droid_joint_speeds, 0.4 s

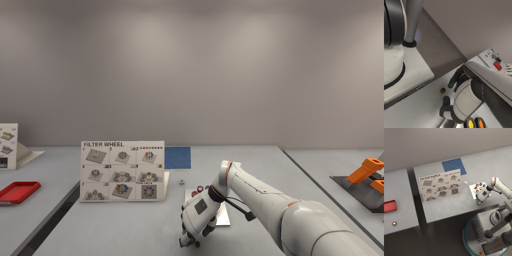R joints -2 -20 142 7 91 -154, 271 122 23, 1 0 -100, -42 91 0, 14, tips 24 41 155, 24 92 157, 8 62 105, -14 57 94, -30 55 85. Torso joints 384. Base. Camera 31 154 629, 88 -2 -47, -3 -100 0

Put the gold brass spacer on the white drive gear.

[-0.07, 0.02, 0.03, -0.04, 0.01, -0.09, 0.90, 0.000, 0.000, 0.000, 0.000, 0.000, 0.000, 0.000, 0.000, 0.000, 0.000, 0.000, 0.000, 0.000, 0.000, 0.000, 0.000, 0.000, 0.000, 0.000]
